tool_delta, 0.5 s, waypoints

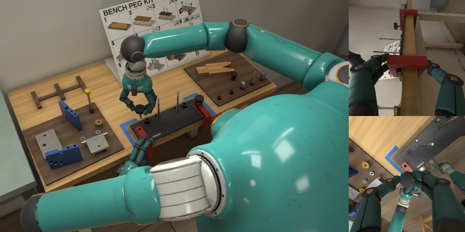R -88 796 724, 1 100 0, 99 -1 -14, 23, tips 0 -21 145, 12 19 146, -12 20 146. L -64 941 669, 44 0 90, 0 100 0, 70, tips 0 45 145, 12 -43 147, -12 -42 147. Base. Camera 934, 2 75 66, 100 -3 0

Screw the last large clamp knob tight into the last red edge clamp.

R496495540501500500486t500521491i500484494m500484495 L500499500500500500485t500475496i500517498m500517498 B500500500
